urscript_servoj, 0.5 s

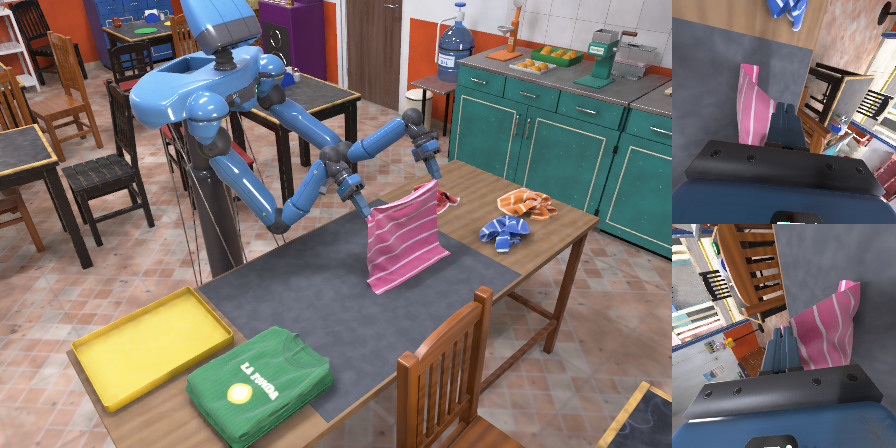R joints -19 24 125 -38 -106 -66, 587 -178 1088, 67 -39 -63, -54 32 -78, 2. L joints -3 51 80 15 -98 -110, 761 119 1095, 50 -29 -82, 70 -41 58, 2. Torso joints 630. Base. Camera 989 -1508 1981, -30 78 -56, 94 34 -3
servoj([-0.3381, 0.4167, 2.1743, -0.6653, -1.8464, -1.1458]) # right
rq_move(250) # right
servoj([-0.0565, 0.8969, 1.3904, 0.2669, -1.7182, -1.9258]) # left
rq_move(250) # left
set_torso([0.630])
set_base([0.000, 0.000, 0.0000])

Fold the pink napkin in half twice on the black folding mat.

servoj([-0.4485, 0.2742, 2.2589, -0.7144, -1.8683, -1.0505]) # right
rq_move(251) # right
servoj([-0.0128, 0.7295, 1.5949, 0.2840, -1.7890, -1.9480]) # left
rq_move(253) # left
